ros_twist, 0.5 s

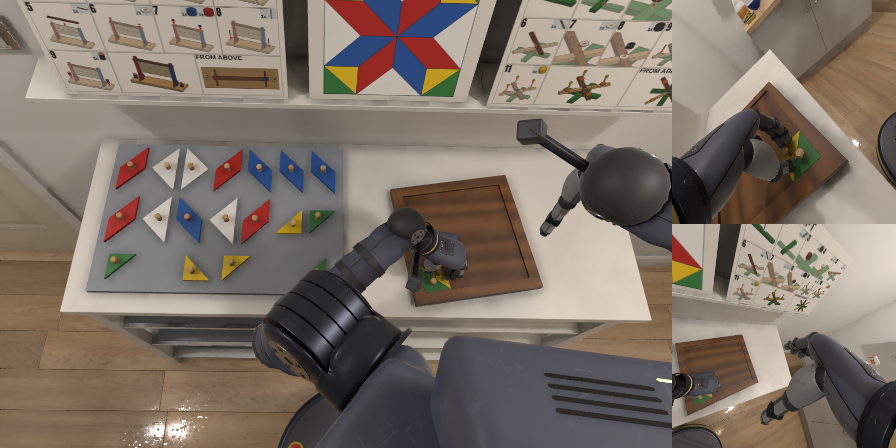R 433 86 465, 0 0 -100, 100 0 0, 96, tips 15 -12 123, 21 106 124, 4 106 125, -13 107 122, -28 104 102. L 408 173 40, 0 0 -100, -60 80 0, 22, tips 15 -28 124, 23 -66 126, 7 -65 125, -10 -40 66, -22 -39 59. Base. Camera -24 141 1057, 33 25 -91, 65 -76 3

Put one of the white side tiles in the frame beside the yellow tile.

right_twist: {linear: {x: 0.000, y: 0.000, z: 0.000}, angular: {x: 0.00, y: 0.00, z: 0.00}}
right_gripper: {position: 0.096}
right_thumb: {thumb_x: 0.000, thumb_y: 0.000, thumb_z: 0.000}
right_index: {index_x: 0.000, index_y: 0.000, index_z: 0.000}
right_middle: {middle_x: 0.000, middle_y: 0.000, middle_z: 0.000}
right_ring: {ring_x: 0.000, ring_y: 0.000, ring_z: 0.000}
right_little: {little_x: 0.000, little_y: 0.000, little_z: 0.000}
left_twist: {linear: {x: -0.014, y: 0.047, z: 0.051}, angular: {x: 0.00, y: 0.00, z: 0.12}}
left_gripper: {position: 0.022}
left_thumb: {thumb_x: 0.000, thumb_y: 0.000, thumb_z: 0.000}
left_index: {index_x: 0.000, index_y: 0.000, index_z: 0.000}
left_middle: {middle_x: 0.000, middle_y: 0.000, middle_z: 0.000}
left_ring: {ring_x: 0.000, ring_y: 0.000, ring_z: 0.000}
left_little: {little_x: 0.000, little_y: 0.000, little_z: 0.000}
cmd_vel: {linear: {x: 0.000, y: 0.000}, angular: {z: 0.000}}
